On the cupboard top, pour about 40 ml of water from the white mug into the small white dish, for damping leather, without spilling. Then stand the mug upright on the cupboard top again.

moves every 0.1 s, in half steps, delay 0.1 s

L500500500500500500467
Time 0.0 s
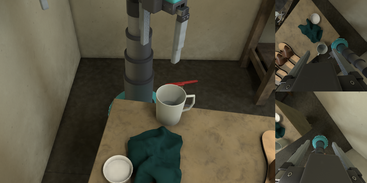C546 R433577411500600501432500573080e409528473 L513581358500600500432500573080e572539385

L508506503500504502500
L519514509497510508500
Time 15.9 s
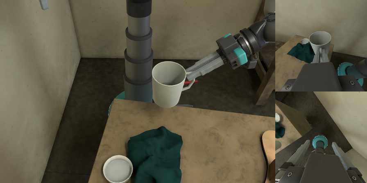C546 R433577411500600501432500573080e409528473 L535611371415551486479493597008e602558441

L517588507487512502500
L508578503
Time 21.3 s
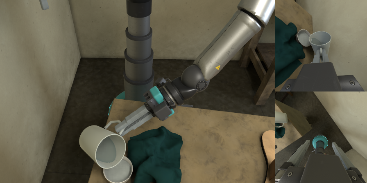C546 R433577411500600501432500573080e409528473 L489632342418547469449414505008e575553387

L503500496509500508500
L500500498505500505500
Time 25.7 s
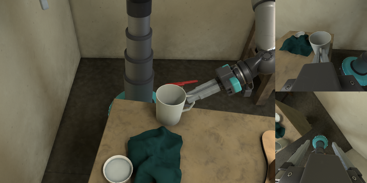C546 R433577411500600501432500573080e409528473 L538634372414549488486500599008e597575440

hold
hold
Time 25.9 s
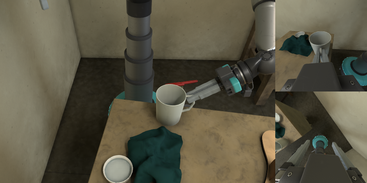C546 R433577411500600501432500573080e409528473 L538634372414549488486500599008e597575440

L500502500498500498540
hold
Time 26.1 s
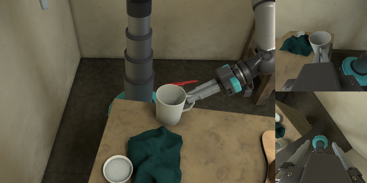C546 R433577411500600501432500573080e409528473 L538634372414549488486500599008e597575440

hold
hold
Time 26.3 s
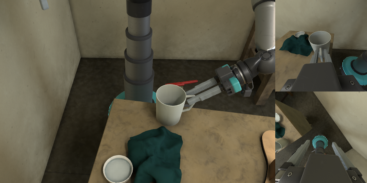C546 R433577411500600501432500573080e409528473 L538634372414550488486500599024e597575440

hold
hold
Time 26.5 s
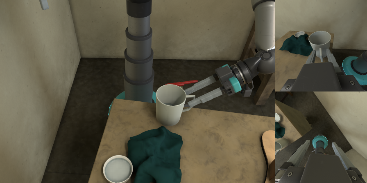C546 R433577411500600501432500573080e409528473 L538634372414550488486500599042e597575440

hold
hold
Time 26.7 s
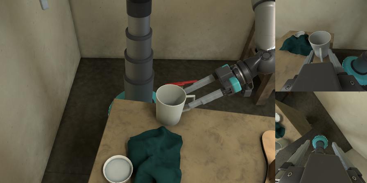C546 R433577411500600501432500573080e409528473 L538634372414550488486500599048e597575440

hold
hold
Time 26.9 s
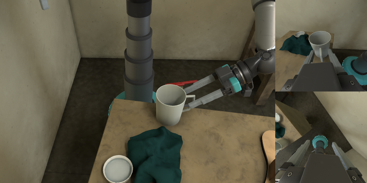C546 R433577411500600501432500573080e409528473 L538634372414550488486500599048e597575440

L504498501
L518488503
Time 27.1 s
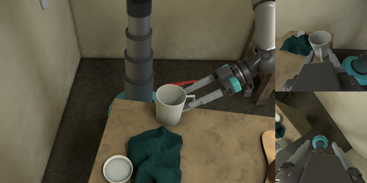C546 R433577411500600501432500573080e409528473 L538634372414550488486500599048e597575440

L531474506
L543458508
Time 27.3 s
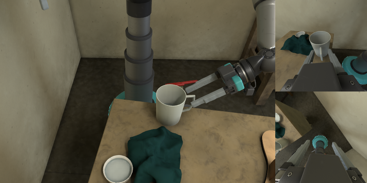C546 R433577411500600501432500573080e409528473 L541632373414550488486500599048e597574440

L546448506
L542448505
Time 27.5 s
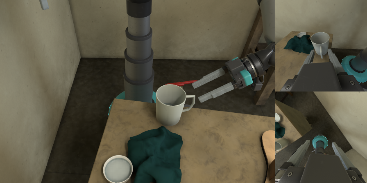C546 R433577411500600501432500573080e409528473 L546627373414550488486500599048e599571442

L533452506
L524462504
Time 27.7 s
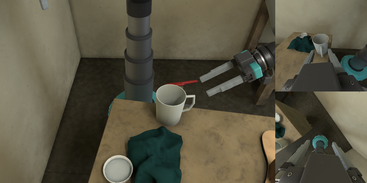C546 R433577411500600501432500573080e409528473 L550622374414550488486500599048e600568444

L516472501
L508486499
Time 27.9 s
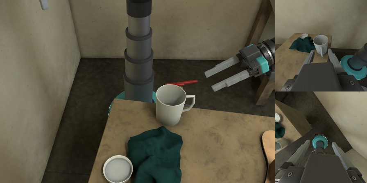C546 R433577411500600501432500573080e409528473 L553618374414550488486501599048e601566445

L502496500
hold
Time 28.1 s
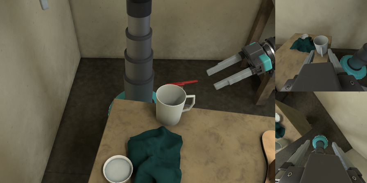C546 R433577411500600501432500573080e409528473 L553617374414550488486500599048e601565445

L500500500
hold
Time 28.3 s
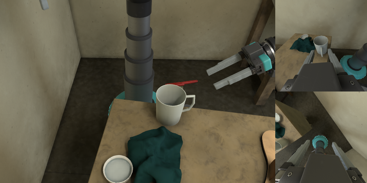C546 R433577411500600501432500573080e409528473 L553617374414550488486500599048e601565446

hold
hold
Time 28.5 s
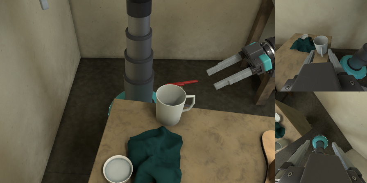C546 R433577411500600501432500573080e409528473 L553617374414550488486500599048e601565445

hold
hold
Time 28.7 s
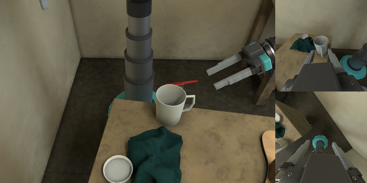C546 R433577411500600501432500573080e409528473 L553617374414550488486500599048e601565445

hold
hold
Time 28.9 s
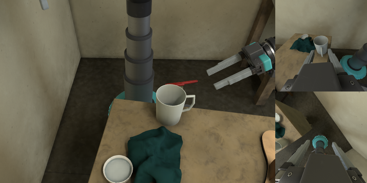C546 R433577411500600501432500573080e409528473 L553617374414550488486500599048e601565445

hold
hold
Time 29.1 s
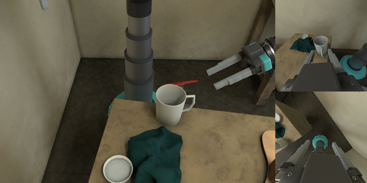C546 R433577411500600501432500573080e409528473 L553617374414550488486500599048e601565445

hold
hold
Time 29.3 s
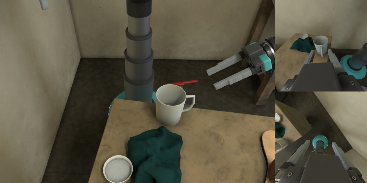C546 R433577411500600501432500573080e409528473 L553617374414550488486500599048e601565445

hold
hold
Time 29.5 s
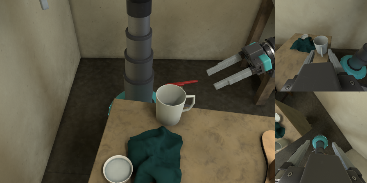C546 R433577411500600501432500573080e409528473 L553617374414550488486500599048e601565445

done
